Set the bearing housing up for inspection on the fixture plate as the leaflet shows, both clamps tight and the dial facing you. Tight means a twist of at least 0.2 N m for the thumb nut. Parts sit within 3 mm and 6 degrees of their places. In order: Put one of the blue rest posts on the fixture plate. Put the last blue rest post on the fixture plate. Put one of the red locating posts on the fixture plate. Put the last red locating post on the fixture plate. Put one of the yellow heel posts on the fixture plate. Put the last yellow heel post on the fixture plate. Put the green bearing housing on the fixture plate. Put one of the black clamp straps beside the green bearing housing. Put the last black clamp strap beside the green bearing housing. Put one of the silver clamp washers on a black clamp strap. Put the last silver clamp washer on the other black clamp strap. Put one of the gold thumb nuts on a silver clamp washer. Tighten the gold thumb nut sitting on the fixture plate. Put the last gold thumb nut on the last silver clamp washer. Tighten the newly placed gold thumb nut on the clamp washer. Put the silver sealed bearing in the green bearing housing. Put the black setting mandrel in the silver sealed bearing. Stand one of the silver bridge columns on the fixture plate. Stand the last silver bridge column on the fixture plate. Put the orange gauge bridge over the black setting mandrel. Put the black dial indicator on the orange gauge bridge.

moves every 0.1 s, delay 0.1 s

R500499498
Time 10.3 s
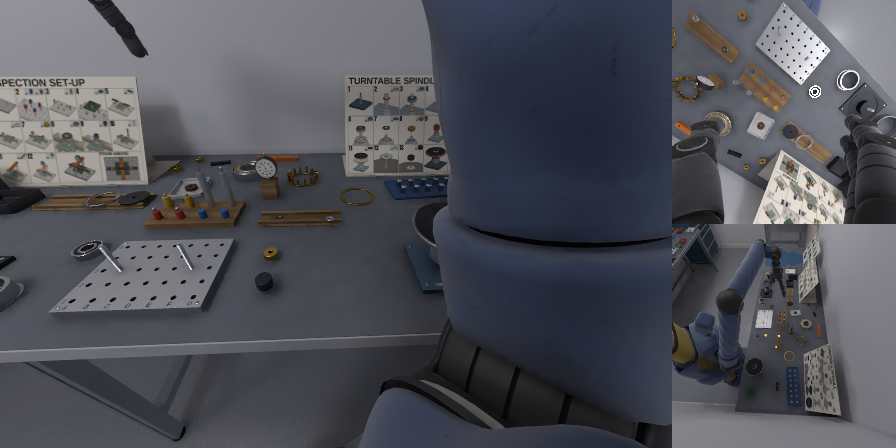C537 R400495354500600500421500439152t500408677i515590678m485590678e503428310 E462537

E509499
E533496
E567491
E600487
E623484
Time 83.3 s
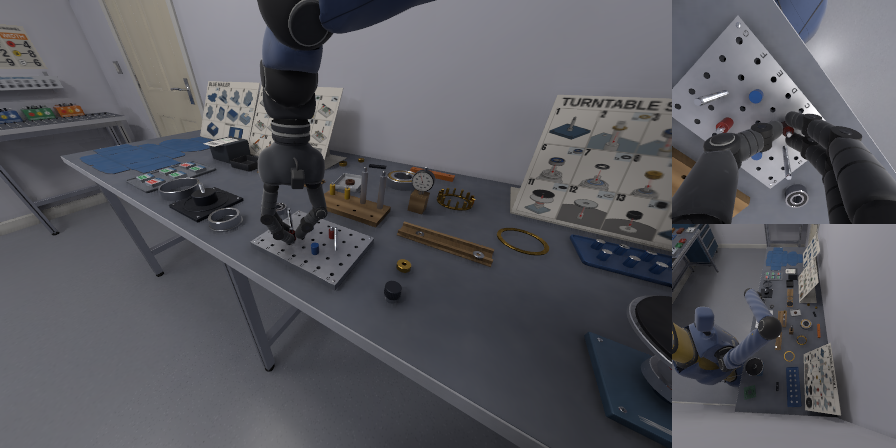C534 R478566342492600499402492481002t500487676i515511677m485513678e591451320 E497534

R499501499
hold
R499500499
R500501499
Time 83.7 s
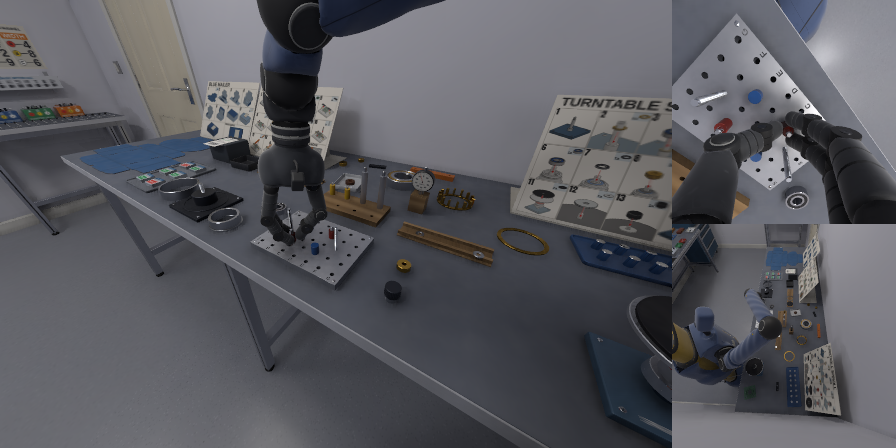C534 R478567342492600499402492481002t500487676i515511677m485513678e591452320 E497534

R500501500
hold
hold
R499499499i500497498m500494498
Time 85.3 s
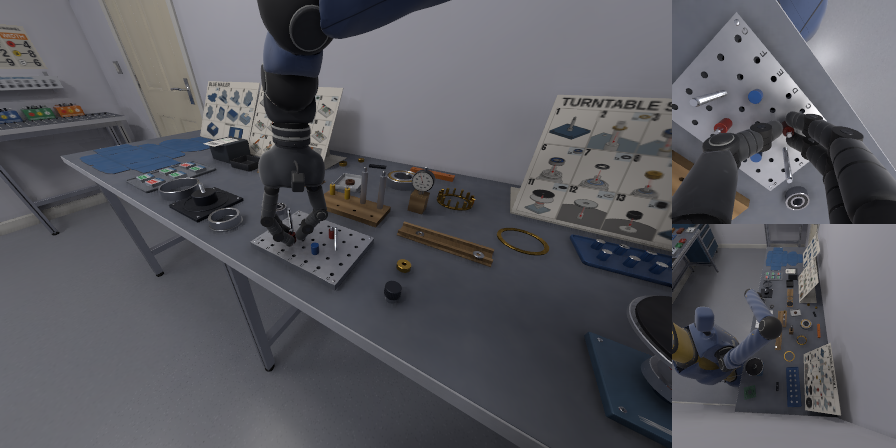C534 R478568343492600499402492481005t500486676i515513677m485515678e591452320 E497534

Rt500495500i500506500m500505500
R499498499i500502500
R499491499e501496495
R499482499
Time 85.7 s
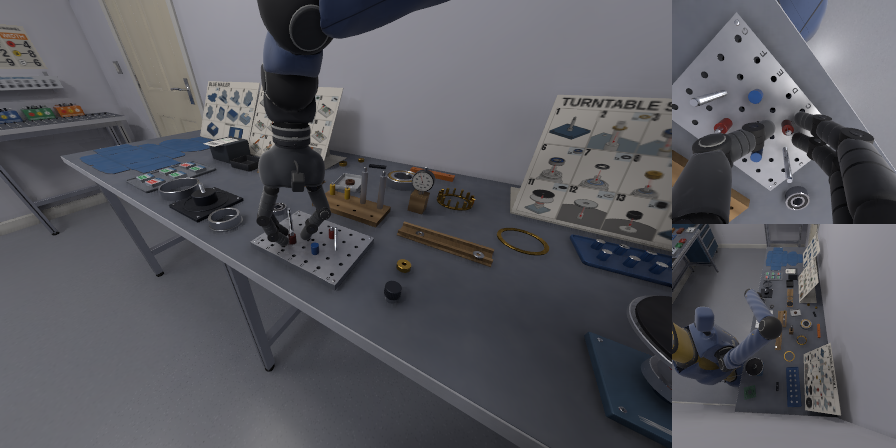C534 R478567343492600499402492481023t500477676i515522678m485522678e591452320 E497534

R499474499
R500471500e504490486
R503471507
R505475515
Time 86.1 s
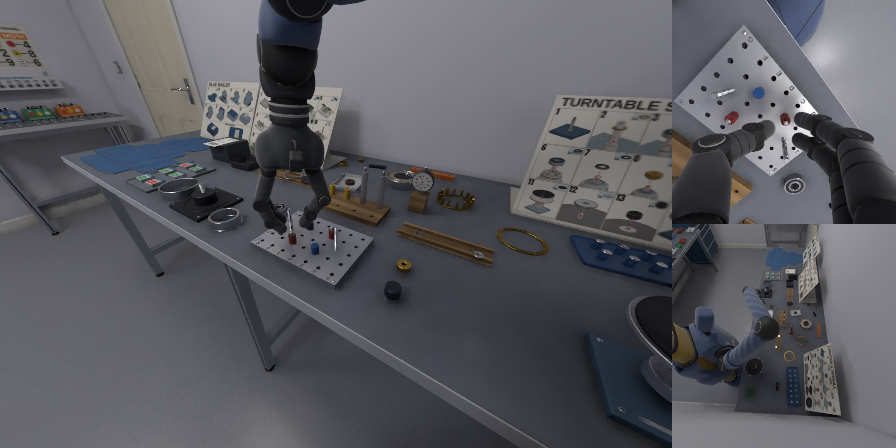C534 R478558343492600499402492481023t500477676i515522678m485522678e592448315 E497534

R507485523500500499500
R508494529500500498500e495498499
R509499531
R510499530501500498500
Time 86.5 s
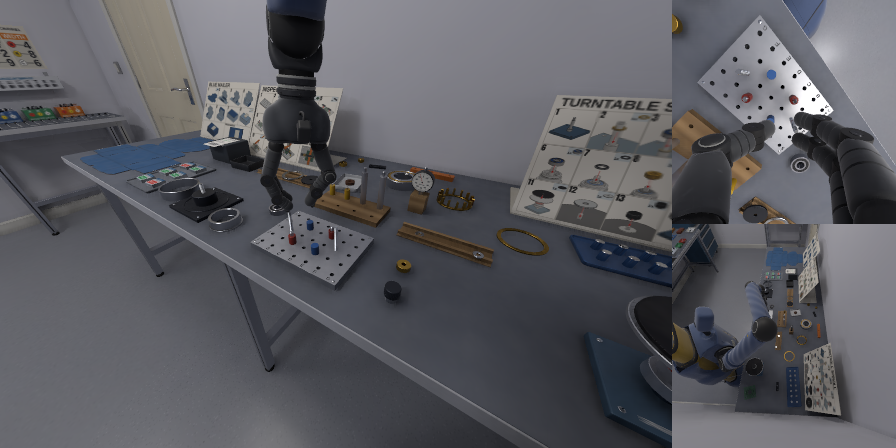C534 R482552352493600498402492481023t500477676i515522678m485522678e592446313 E497534

R510500530501500497500
R509499530501500497500e488497501
R508499531501500497500
R509498531
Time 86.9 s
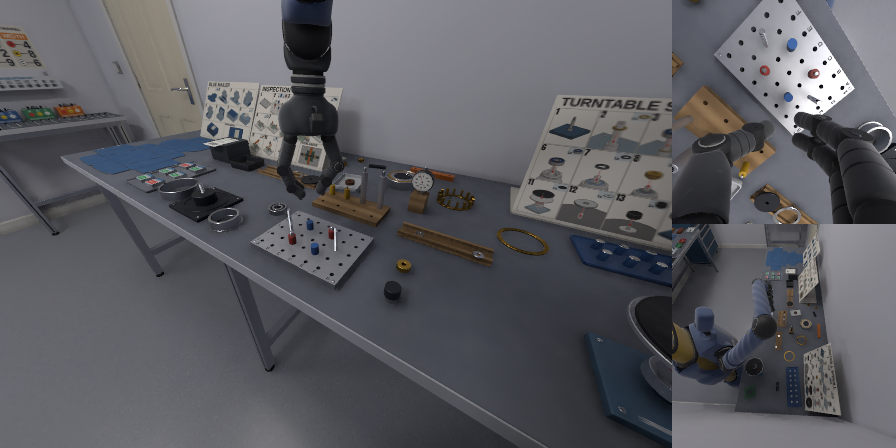C534 R486552364495600498402495481023t500477676i515522678m485522678e589446314 E497534

R510499531502500498500
R512499531502500498500e488499503
R511498531501500498500
R509498531501500498500
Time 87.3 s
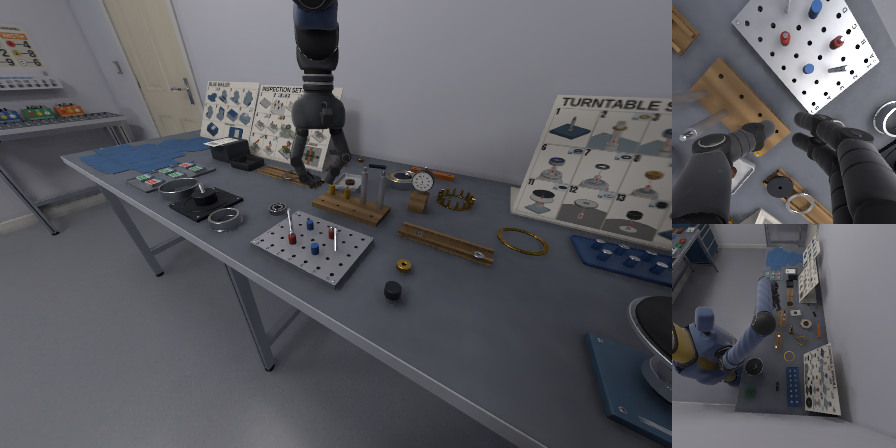C534 R491552379498600499402498481023t500477676i515522678m485522678e584446315 E497534

R510500531
R510502531
R510509527e493507510
R507516520
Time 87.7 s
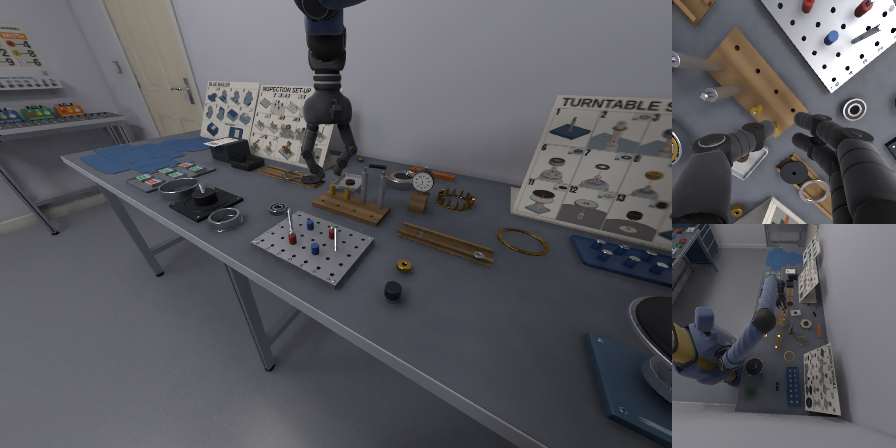C534 R496552392500600499402499481023t500477676i515522678m485522678e580447318 E497534

R503521511
R501523503
R500521499
R499517498
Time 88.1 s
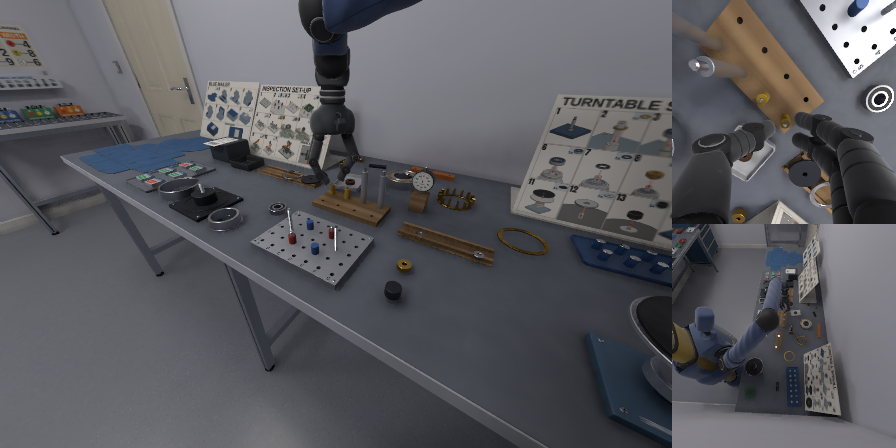C534 R498560398500600499402500481023t500477676i515522678m485522678e580451323 E497534

R498511499
R499507499
R499503499
hold
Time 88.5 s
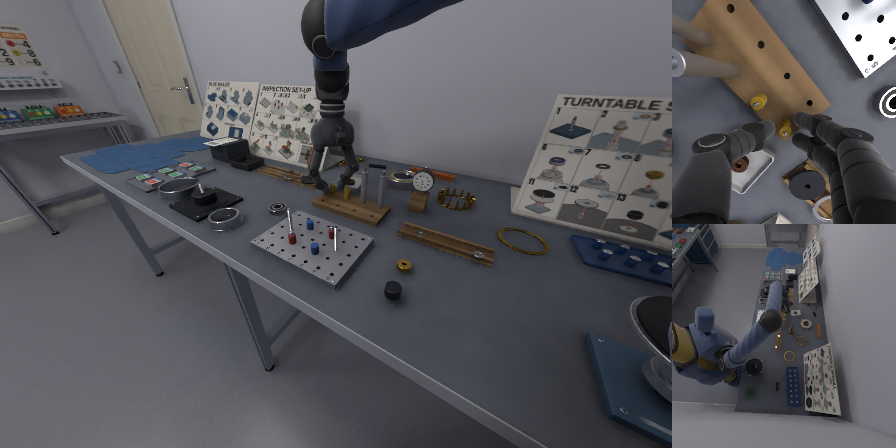C534 R498566398500600499402500481023t500477676i515522678m485522678e581454326 E497534

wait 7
R500498500
R501498501t500503500i500496500m500496500
Rt500504500i500495500m500495500
Rt500504500
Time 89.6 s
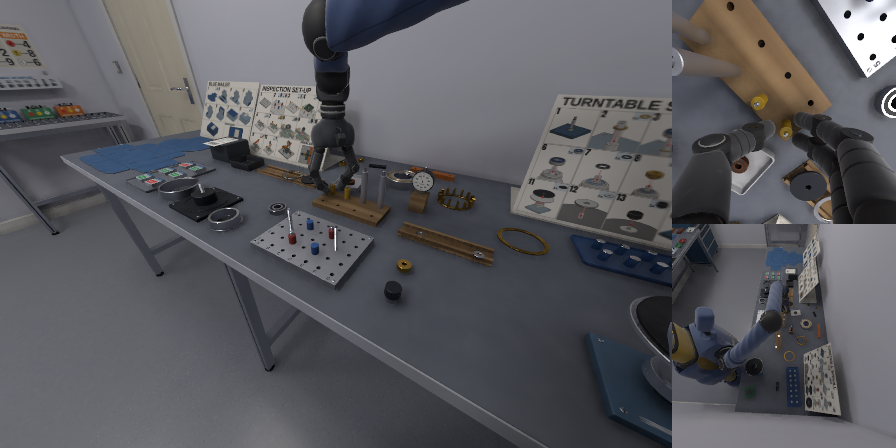C534 R499567398500600500402500481023t500477676i515522678m485522678e582454326 E497534

Rt500504500i500495500m500495500
Rt500504500i500495500m500495500
Rt500504500i500495500m500495500
Rt500504500i500495500m500495500
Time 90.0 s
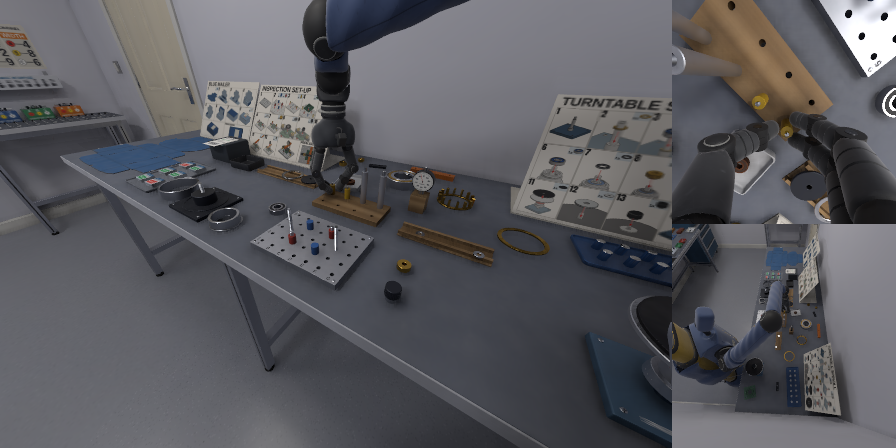C534 R499567399500600500402500481012t500482676i515516678m485516678e582454326 E497534

Rt500504500i500495500m500495500
Rt500499500i500499500m500498500
Rt500502499i500498499m500498499
Rt500505498i500497498m500496498
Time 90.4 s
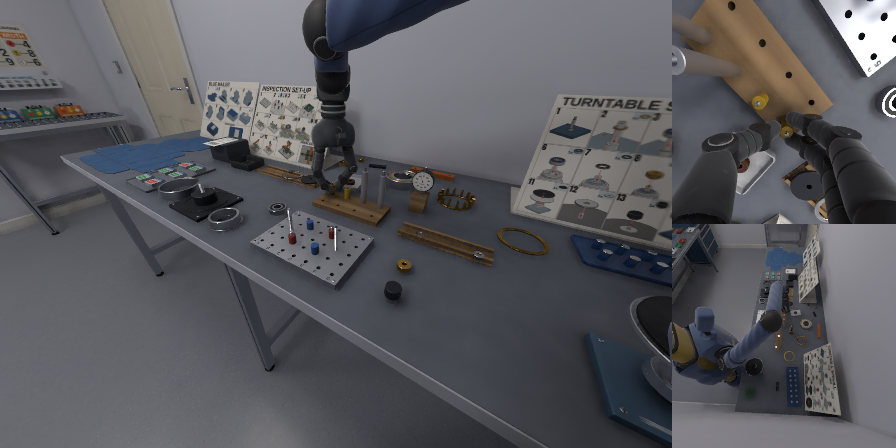C534 R499567399500600500402500481005t500484677i515512678m485512679e582454326 E497534

Rt500507497i500496498m500496498
Rt500507497i500495498m500496498
Rm500496498
R499494499
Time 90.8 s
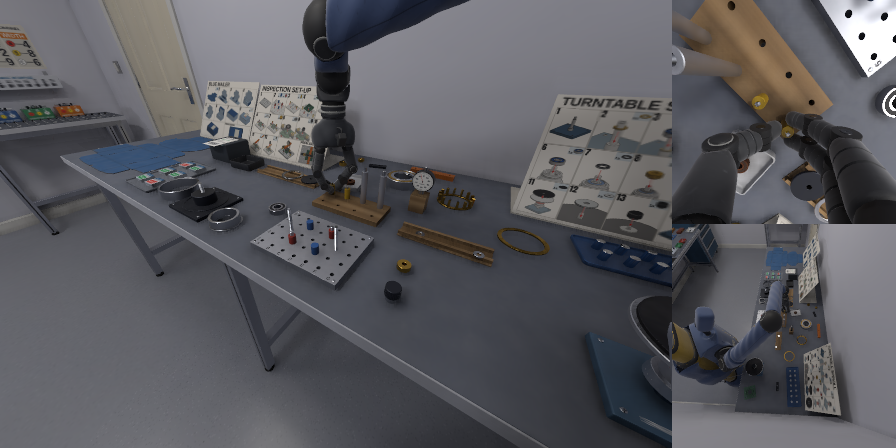C534 R499567399500600500402500481002t500486676i515512678m485510678e582454326 E497534

R499489499e496495496
R499482499
R499476498
R498472497
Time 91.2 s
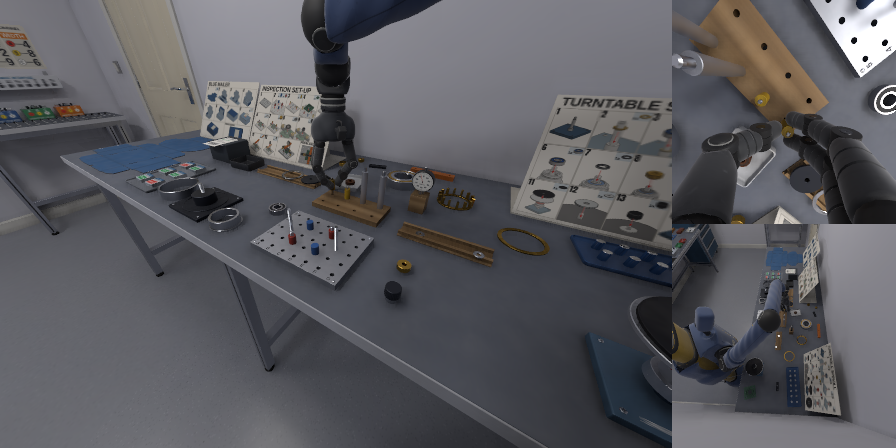C534 R499562399500600500402500481002t500487676i515512678m485510677e581452324 E497534

R495471494
R489478486500497499500
R484487478500495499500e493491490
R482494474500493500500
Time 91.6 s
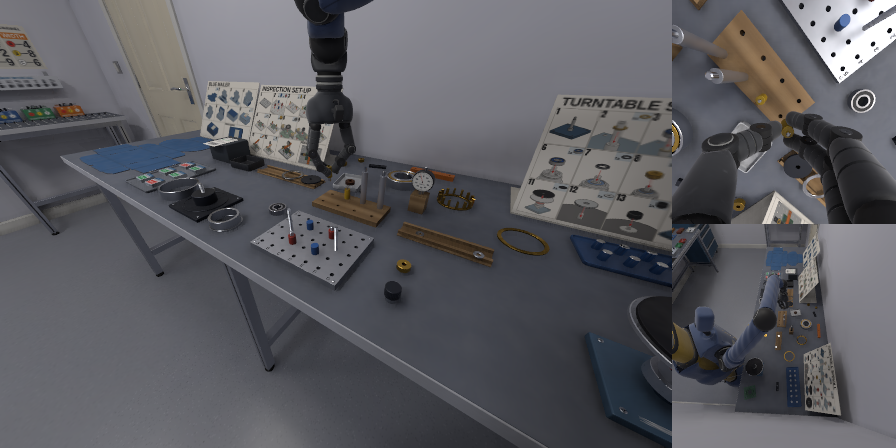C534 R496552395500600500402500478002t500487676i515512678m485510677e579447319 E497534

R482497472500491500500
R482499472500490500500
R481500472500490500500e497496495
R480499472500490500500
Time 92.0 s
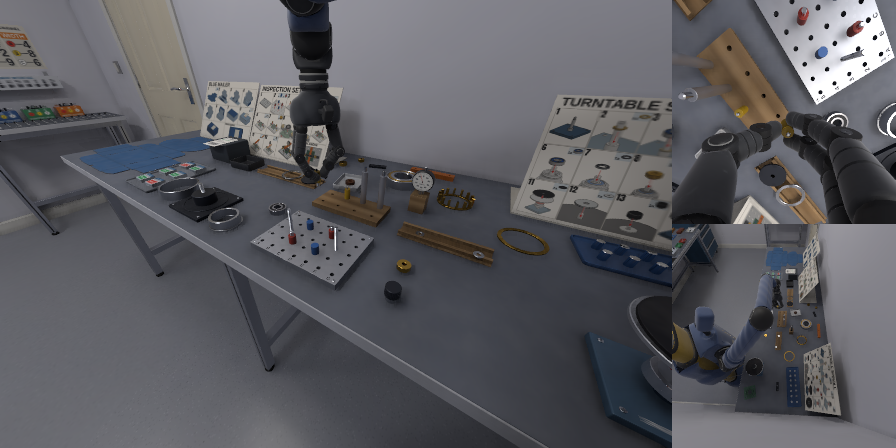C534 R488551384500600500406500466002t500487676i515511678m485510677e577444316 E497534

R480498472500490500500
R480498472499491501500
R480499472499493501500e496497497
R480499472500495500500
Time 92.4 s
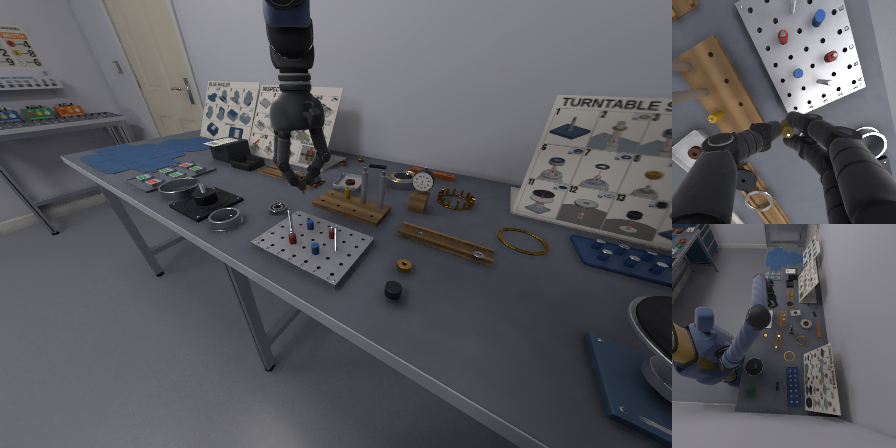C534 R480551372500600500412500453002t500487676i515511678m485510677e576442313 E497534

R479499472500497500500
R480502474
R483506476
R488513482
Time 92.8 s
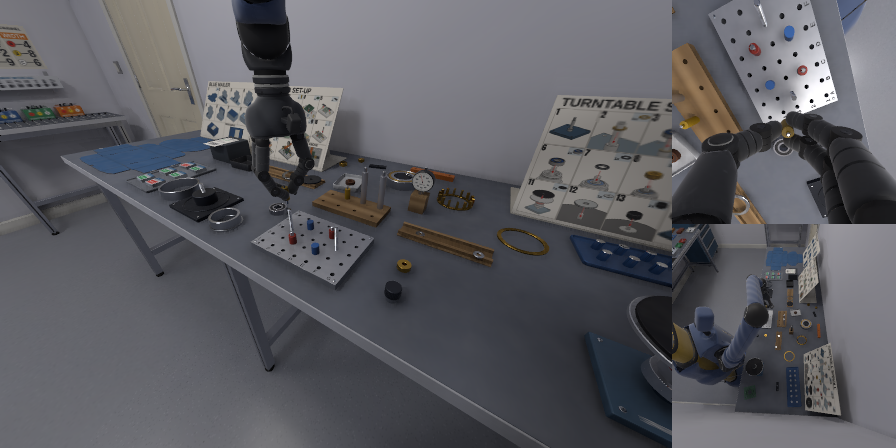C534 R472552361500600501413501450002t500487676i515511678m485510677e573441312 E497534

R493518489
R497519496e500508511
R499516499
R499512499
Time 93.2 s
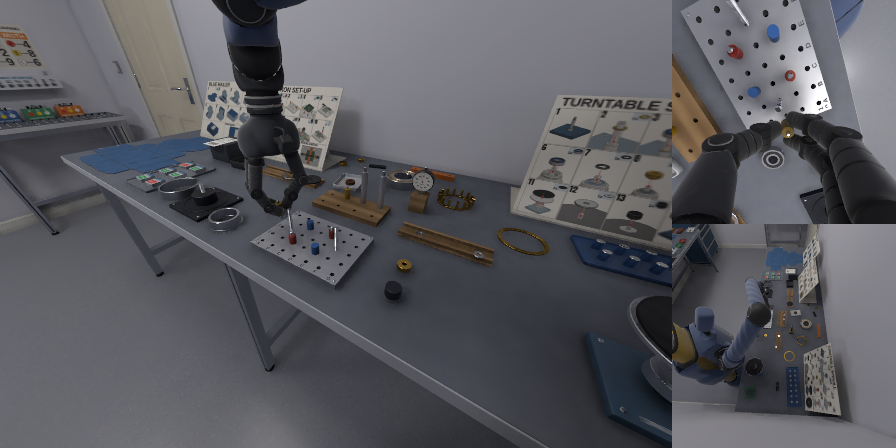C534 R469560358500600500413500450002t500487676i515511678m485510677e571443316 E497534

R500508499
hold
hold
hold
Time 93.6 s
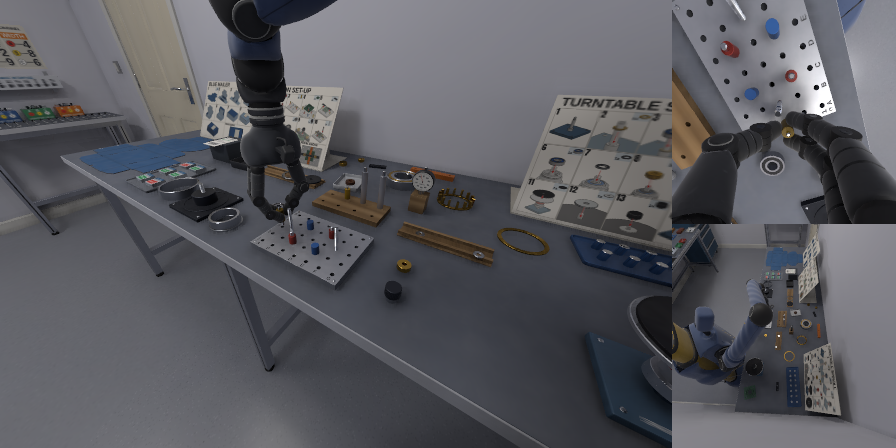C534 R470563358500600500413500450002t500487676i515511678m485510677e572445318 E497534

hold
R499499499
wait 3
R499501499498500502500
R500503500496500504500
hold
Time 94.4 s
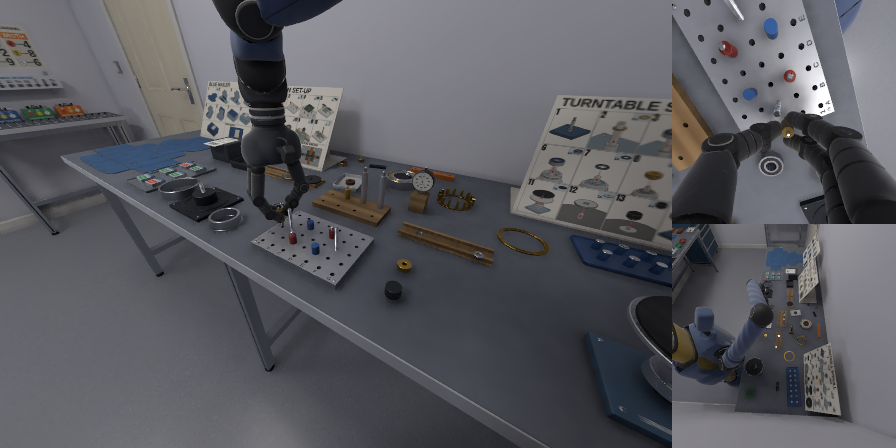C534 R470563358498600498413497450002t500487676i515511678m485510677e573446319 E497534

hold
hold
hold
R499499499
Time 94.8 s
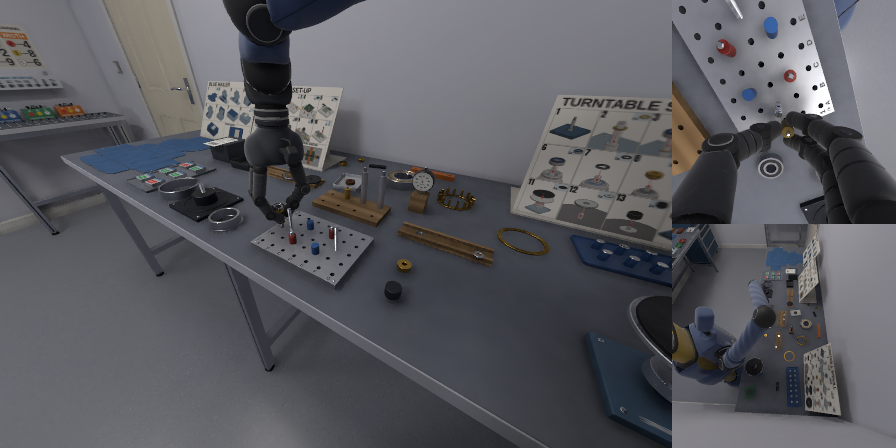C534 R470564358496600497413495450002t500487676i515511678m485510677e575448320 E497534

hold
hold
hold
hold
hold
R499499498
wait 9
R499500500
hold
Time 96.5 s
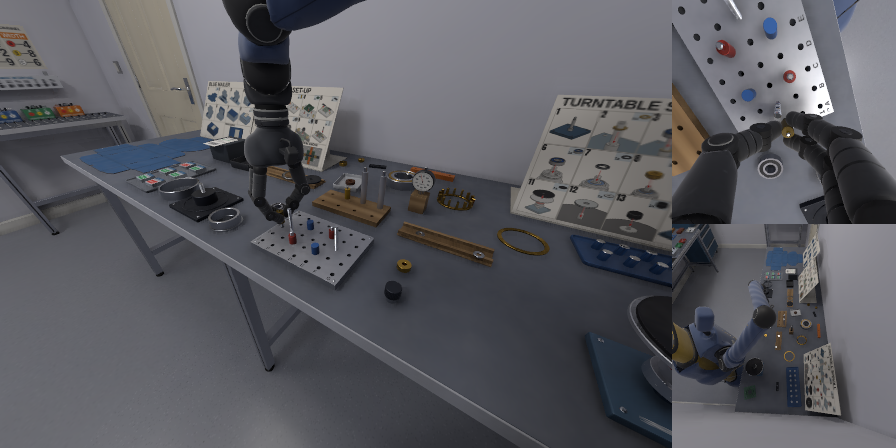C534 R469564358496600497413495450002t500487676i515511678m485510677e575448320 E497534

hold
R499500499
R499501498
hold
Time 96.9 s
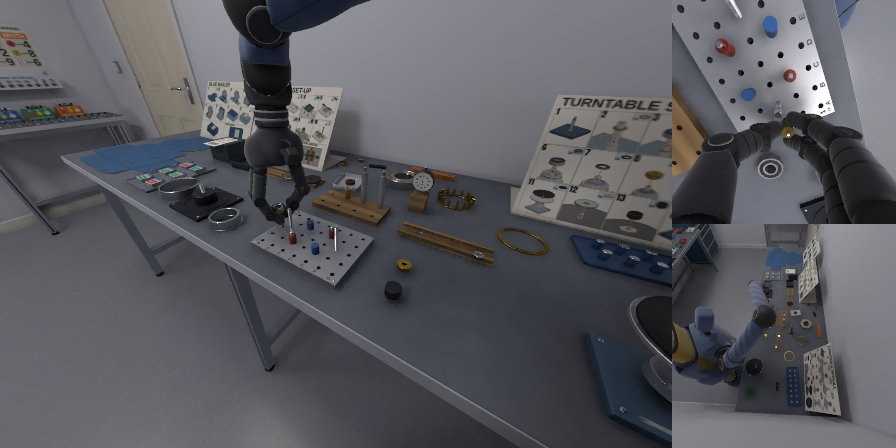C534 R469564358496600497413495450002t500487676i515511678m485510677e575448321 E497534

R500500499
R500500499
R499501499
R498501499
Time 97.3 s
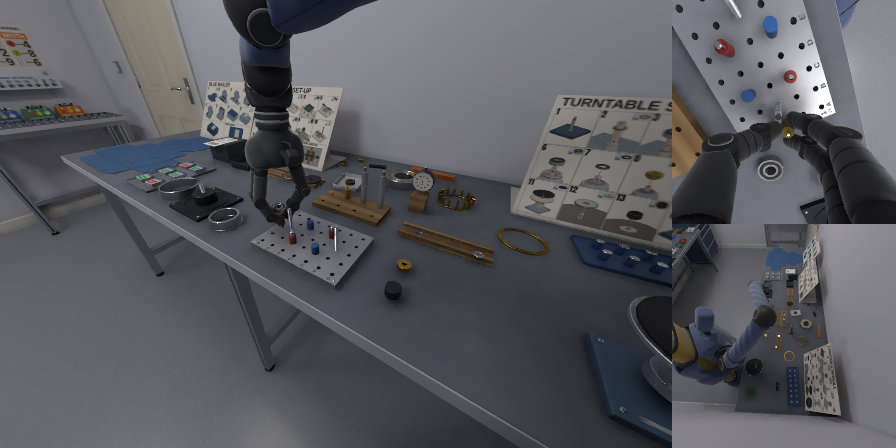C534 R470565358496600497413495450002t500487676i515511678m485510677e575448321 E497534

hold
R499500499
R500501499
hold
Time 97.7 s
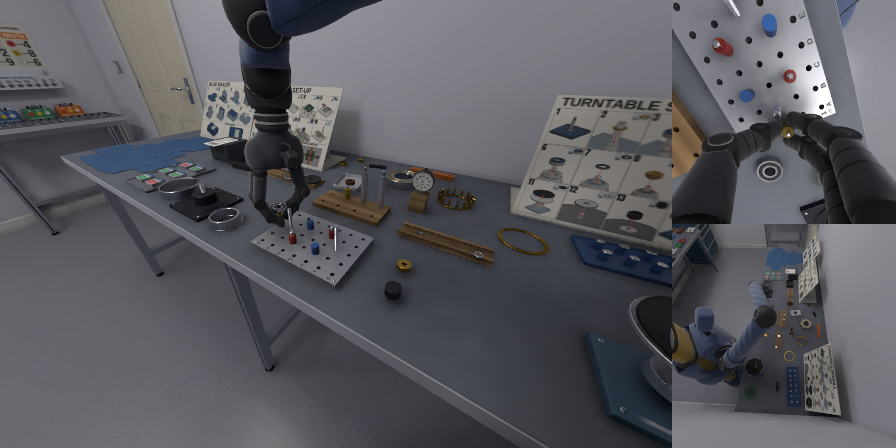C534 R469565358496600497413495450002t500487676i515511678m485510677e575449321 E497534

R499501499
R498501499
R499501500
R499501500
